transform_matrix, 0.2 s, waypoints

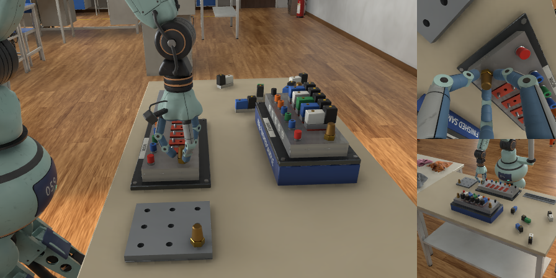R 381 -59 894, 0 0 -100, -32 95 0, 28, tips 0 -22 146, 19 11 146, -19 11 146. Base. Camera 381 -812 1294, 7 89 -44, 100 -9 -2
matrix: -0.947 -0.322 0.000 0.381 -0.322 0.947 -0.003 -0.059 0.001 -0.003 -1.000 0.894; gripper: 0.028; thumb: 0.000 -0.022 0.146; index: 0.019 0.011 0.146; middle: -0.019 0.011 0.146
base: 0.000 0.000 0.000

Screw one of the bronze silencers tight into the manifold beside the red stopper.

matrix: -0.698 -0.716 0.001 0.381 -0.716 0.698 -0.002 -0.059 0.001 -0.003 -1.000 0.894; index: 0.019 0.011 0.147
